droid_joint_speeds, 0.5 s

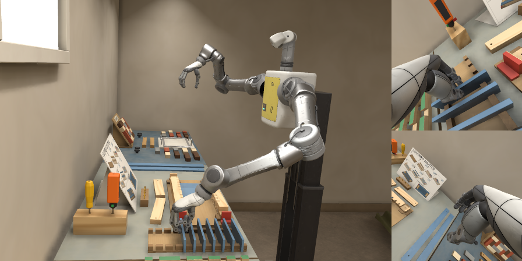R joints 40 77 -2 139 83 -96 50, 503 -322 1366, 0 0 -100, 98 21 0, 62, tips 12 12 134, 25 90 136, 6 89 136, -11 90 131. L joints 19 66 -48 87 41 -29 40, 606 532 894, 1 0 -100, -100 1 -1, 5, tips 16 -39 135, 26 -60 136, 6 -60 136, -11 -44 71. Torso joints 906. Base. Camera 748 1664 1475, -14 -97 -18, -99 14 6

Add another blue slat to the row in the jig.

[0.00, 0.00, 0.00, 0.00, 0.01, 0.00, 0.00, 0.40, 0.000, 0.000, 0.000, 0.000, 0.000, 0.000, 0.000, 0.000, 0.000, 0.000, 0.000, 0.000, 0.08, 0.23, -0.02, 0.32, 0.18, -0.16, -0.02, 1.00, 0.001, -0.019, -0.006, -0.002, 0.011, -0.004, 0.000, 0.011, -0.005, 0.000, 0.001, -0.010, -0.002, 0.000, 0.000, 0.000]
